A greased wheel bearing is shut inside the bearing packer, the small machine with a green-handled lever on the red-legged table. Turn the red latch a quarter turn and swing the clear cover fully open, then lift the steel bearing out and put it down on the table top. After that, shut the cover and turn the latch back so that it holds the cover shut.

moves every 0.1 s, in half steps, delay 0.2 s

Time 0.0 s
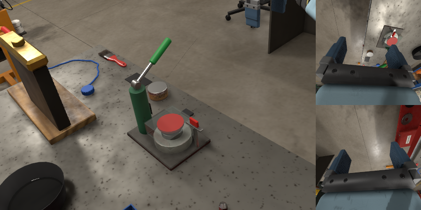C537 R604627572500600500422500437094e690620604 L558602468500600500422500437094e577572371

hold
L490510497
L472526493
L451544488
L435560484500500500460
L428566482500500500460
L428566482500500500477
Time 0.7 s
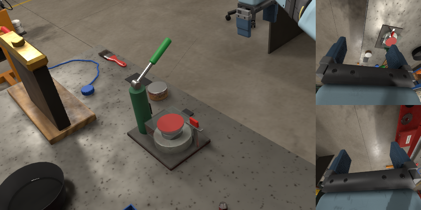C537 R603627572500600500422500437094e690620604 L546613465500600500422500437062e574580370

L428568482
L428568482
L428568482
L426568481
L426570481
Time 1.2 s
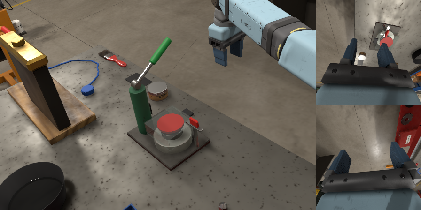C537 R604627572500600500422500437094e690620604 L526632460501600500422501437050e570592370

L429572483
L432574482
L435576484
L446574485
L459568488
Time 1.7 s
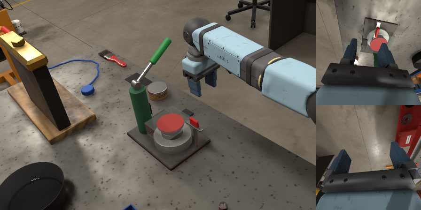C537 R604627572500600500422500437094e690620604 L509650456501600500422501437050e565606373

L473554494
L488540498
L496522500
L500508500
hold
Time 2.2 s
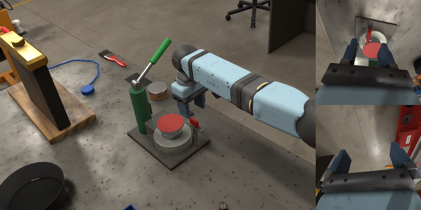C537 R603627572500600500422500437094e690620604 L503663454500600500422500437050e564615375

hold
L500502500500500500490
L500516500
L500534500
L500546500
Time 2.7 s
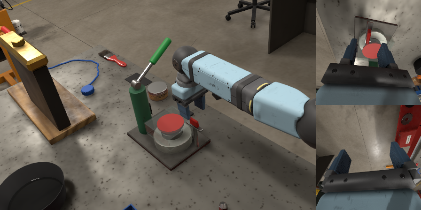C537 R604627572500600500422500437094e690620604 L503665454500600500422500437040e564615375

L500548500
L500538500
L501524498
L501510498
L500502500
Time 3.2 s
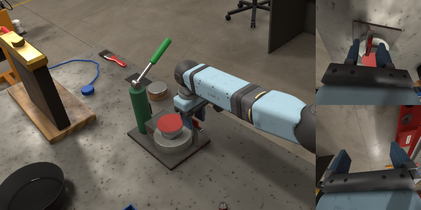C537 R603627572500600500422500437094e690620604 L503676454500600500422500437040e564619375

hold
L500500500500500500466
hold
L500500500
hold
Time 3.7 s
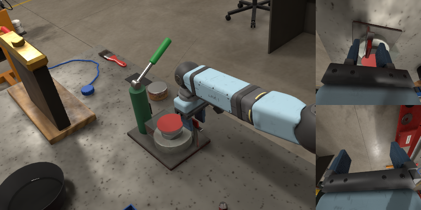C537 R603627572500600500422500437094e690620604 L503676454500600500422500437019e564618375

hold
hold
L500500500500500500497
L500500500500500500504
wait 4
L500500500500468500500
L500500500500432500500
L500500500500410500500
L500500500500398500500
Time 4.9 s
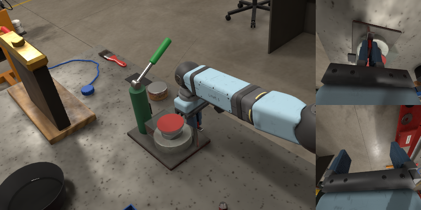C537 R604627572500600500422500437094e690620604 L503676454500600500434500425008e564619375

L500500500500394500500
L500500500500394500500
L500500500500400500500
L500500500500412500500
L500500500500436500500
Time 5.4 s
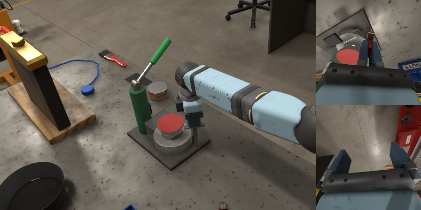C537 R604627572500600500422500437094e690620604 L503676454500600500525500403008e564619375

L500500500500460500500
L500500500500482500500
L500500500500496500532
hold
hold
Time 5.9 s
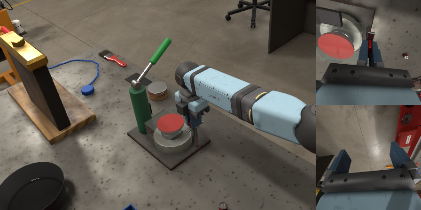C537 R604627572500600500422500437094e690620604 L503676454500600500563500422008e564618375

hold
hold
hold
L518494517500500500522
L537486537
L535484552e495562518
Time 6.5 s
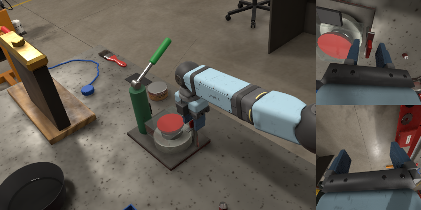C537 R604627572500600500422500437094e690620604 L503676454500600500563500422050e564619375

L518490561
L489502567
L466514573
L463532562
L471544543
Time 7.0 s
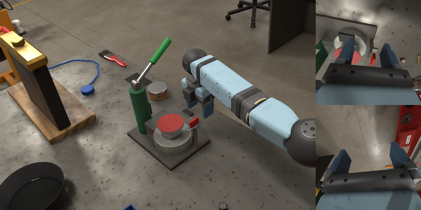C537 R603627572500600500422500437094e690620604 L506674472500600500563500422062e560642389

L482544520
L491536504
L496520500
L500506500
hold
